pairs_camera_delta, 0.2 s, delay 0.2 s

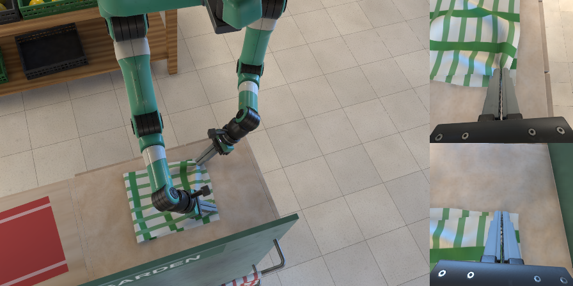R -6 215 1373, 55 25 80, 22 88 -42, 2. L -52 63 1446, -64 57 52, -43 -82 37, 2. Base. Camera 2488, 8 -45 -89

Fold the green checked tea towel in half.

R: position x=+3 y=+5 z=+12 rotation rx=-0.3 ry=-0.2 rz=+0.1 grip=+15 | L: position x=+3 y=+3 z=+13 rotation rx=+0.0 ry=+0.0 rz=-0.1 grip=+15 | base forward=+0 left=+0 turn_left=+0.0
